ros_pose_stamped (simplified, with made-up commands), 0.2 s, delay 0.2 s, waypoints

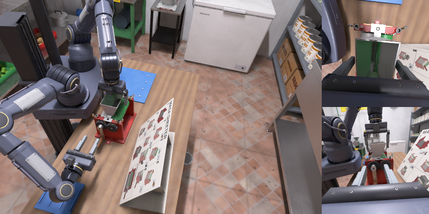R 190 -445 161, 32 95 0, 95 -32 0, 45. L 276 -235 188, 0 1 -100, 95 -32 0, 108. Base. Camera 377 -960 933, 12 67 -73, 99 -9 8
right_pose: {position: {x: 0.1898, y: -0.4446, z: 0.1608}, orientation: {x: -0.575, y: -0.413, z: -0.573, w: 0.413}}
right_gripper: {position: 0.0450}
left_pose: {position: {x: 0.2761, y: -0.2349, z: 0.1884}, orientation: {x: -0.811, y: -0.585, z: -0.002, w: 0.003}}
left_gripper: {position: 0.1084}
base: {forward: 0.0000, left: 0.0000, turn_left: 0.000}

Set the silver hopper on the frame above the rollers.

right_pose: {position: {x: 0.1905, y: -0.4445, z: 0.1601}, orientation: {x: -0.578, y: -0.416, z: -0.569, w: 0.410}}
left_pose: {position: {x: 0.2761, y: -0.2349, z: 0.1984}, orientation: {x: -0.812, y: -0.583, z: 0.001, w: 0.000}}
left_gripper: {position: 0.1083}
base: {forward: 0.0002, left: -0.0001, turn_left: 0.000}
